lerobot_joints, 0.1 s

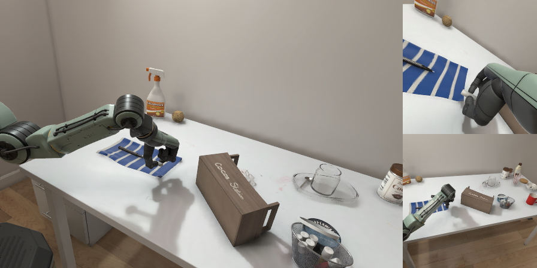R joints 22 40 80 28 -94 -43, 739 -146 55, 0 0 -100, 87 50 0, 1, tips 23 41 128, 24 68 132, 8 54 76, -13 52 67. Torso joints 459. Camera 619 -789 510, 33 83 -44, 94 -31 12
{"j1.pos": 21.7, "j2.pos": 39.9, "j3.pos": 80.1, "j4.pos": 28.1, "j5.pos": -94.4, "j6.pos": -43.0, "grip.pos": 1, "thumb_x.pos": 22.5, "thumb_y.pos": 40.6, "thumb_z.pos": 128.1, "index_x.pos": 24.3, "index_y.pos": 67.9, "index_z.pos": 131.6, "middle_x.pos": 8.5, "middle_y.pos": 53.6, "middle_z.pos": 75.7, "ring_x.pos": -13.4, "ring_y.pos": 52.0, "ring_z.pos": 67.4, "t1.pos": 458.9}

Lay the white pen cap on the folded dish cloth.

{"j1.pos": 18.6, "j2.pos": 40.2, "j3.pos": 78.9, "j4.pos": 30.4, "j5.pos": -95.8, "j6.pos": -47.6, "grip.pos": 0, "thumb_x.pos": 22.4, "thumb_y.pos": 45.1, "thumb_z.pos": 126.1, "index_x.pos": 25.4, "index_y.pos": 61.1, "index_z.pos": 127.9, "middle_x.pos": 8.5, "middle_y.pos": 53.7, "middle_z.pos": 75.6, "ring_x.pos": -13.4, "ring_y.pos": 52.1, "ring_z.pos": 67.4, "t1.pos": 458.8}
